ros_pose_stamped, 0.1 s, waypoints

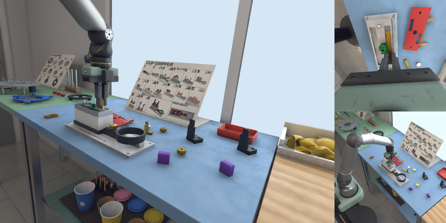R 485 -28 102, 0 0 -100, 100 1 0, 9. Base. Camera 116 -573 246, 79 56 -25, 59 -80 8
pose: {position: {x: 0.4848, y: -0.0283, z: 0.1017}, orientation: {x: 0.703, y: 0.711, z: -0.001, w: 0.000}}
gripper: {position: 0.0091}
base: {forward: 0.0000, left: 0.0000, turn_left: 0.000}

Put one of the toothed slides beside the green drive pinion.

pose: {position: {x: 0.4850, y: -0.0284, z: 0.1017}, orientation: {x: 0.704, y: 0.710, z: -0.001, w: 0.000}}
gripper: {position: 0.0181}
base: {forward: 0.0000, left: -0.0003, turn_left: 0.000}
